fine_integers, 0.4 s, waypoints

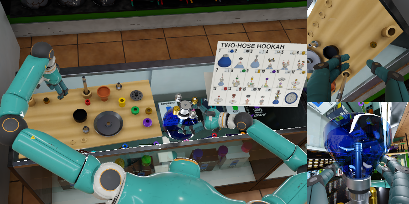R 407 32 87, 8 90 -42, -100 8 -2, 90, tips 0 -52 146, 12 62 148, -12 49 147. L 370 566 118, 0 -1 -100, 43 90 -1, 40, tips 0 29 145, 12 -28 147, -12 -28 147. Base. Camera -257 95 1190, 54 6 -84, 22 -97 7
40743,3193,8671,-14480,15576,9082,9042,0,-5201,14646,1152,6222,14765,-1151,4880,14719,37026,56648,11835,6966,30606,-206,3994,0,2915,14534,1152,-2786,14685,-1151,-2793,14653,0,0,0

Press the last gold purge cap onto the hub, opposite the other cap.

40730,3278,7811,-14587,15667,9084,7584,0,-3465,14642,1152,4749,14969,-1151,3480,14665,36991,63459,6945,6958,30606,-57,4044,0,2857,14555,1151,-2808,14686,-1151,-2743,14680,-15,1,2
